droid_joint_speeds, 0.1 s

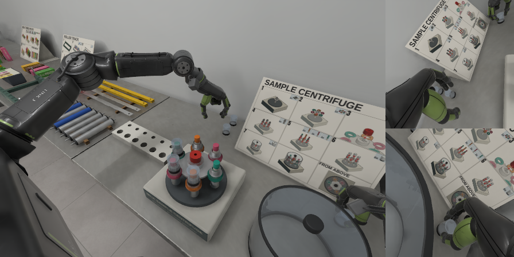R joints 90 53 -94 49 117 -58 -43, 620 -441 37, 0 0 -100, 86 51 0, 25, tips 15 23 124, 23 62 126, 6 65 125, -10 40 66, -21 39 59. L joints 111 16 -109 62 111 -52 4, 634 25 159, 0 0 -100, -77 64 0, 48, tips 15 -15 124, 24 -79 125, 6 -79 125, -10 -40 66, -22 -40 59. Torso joints 327. Base. Camera 164 -307 550, 57 54 -62, 67 -74 -3

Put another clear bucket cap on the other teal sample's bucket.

[0.12, -0.01, 0.03, -0.02, -0.05, -0.13, 0.05, 0.91, 0.002, 0.010, -0.006, -0.002, -0.016, -0.006, 0.000, -0.013, -0.005, 0.000, 0.000, 0.000, 0.000, 0.000, 0.000, 0.00, 0.00, 0.00, 0.00, 0.00, 0.00, 0.00, 0.50, 0.000, 0.000, 0.000, 0.000, 0.000, 0.000, 0.000, 0.000, 0.000, 0.000, 0.000, 0.000, 0.000, 0.000, 0.000, 0.000, 0.000, 0.000, 0.00]
